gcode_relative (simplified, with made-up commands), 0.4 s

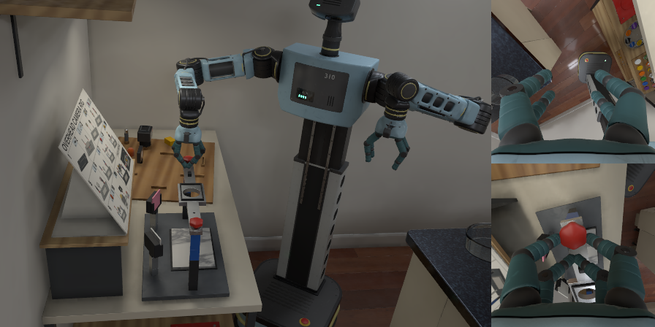R 483 -293 255, 0 -1 -100, -42 91 -1, 30, tips 18 -23 130, 19 24 131, -19 7 131, -19 -3 131. L 362 301 400, 0 0 -100, 0 -100 0, 60, tips 19 38 131, 19 -38 131, -19 -37 131, -19 38 131. Base. Camera 1647 449 978, -81 -37 -46, -45 89 9

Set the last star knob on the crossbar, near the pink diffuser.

T1 G91 G1 X1.2 Y-6.2 Z0.2 A0.1 B0.1 C-17.0 S15.4
T2 G91 G1 X0.0 Y0.0 Z0.0 A0.0 B0.0 C0.0 S60.3
